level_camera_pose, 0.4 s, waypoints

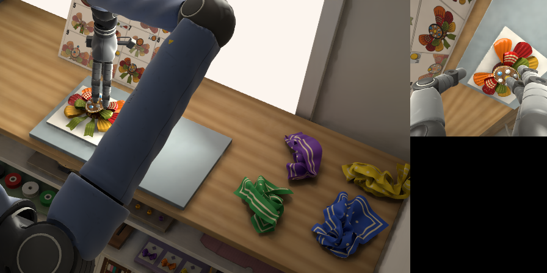R -188 1327 1445, -5 100 1, 0 1 -100, 100, tips 0 -38 175, 15 94 176, -15 74 178. Camera 1416, 6 73 68, 100 -8 0
R453832611495600501500501400100t500500500i500500500m500500500

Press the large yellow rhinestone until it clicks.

R453833611495600502500502400099m500497501
